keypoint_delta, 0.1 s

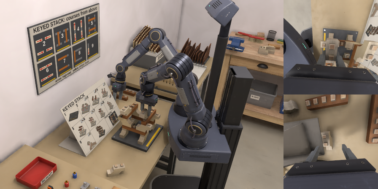R -104 1022 1617, -11 97 -22, 43 24 87, 75. L 77 898 1295, 0 100 0, -90 0 43, 29. Base. Camera 1105, 3 52 86, 100 -6 0

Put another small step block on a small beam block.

R500500500 L501502500524500486472500511 B500500500
